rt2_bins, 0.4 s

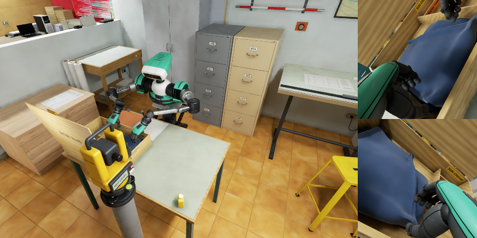R 617 -113 888, 6 0 -100, 100 -2 6, 46, tips 15 16 124, 21 77 125, 4 77 125, -13 77 122, -27 79 110. L 623 108 889, 6 0 -100, -86 51 -5, 46, tips 15 -16 124, 21 -77 125, 4 -77 125, -13 -77 121, -27 -79 109. Base. Camera 1450 883 1862, -72 -37 -59, -45 89 -1

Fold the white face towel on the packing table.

0 122 138 177 128 128 134 129 128 128 128 128 128 128 128 128 128 128 129 128 128 128 128 120 138 174 128 127 135 131 128 128 128 128 128 128 128 128 128 128 127 128 128 128 128 128 128 128
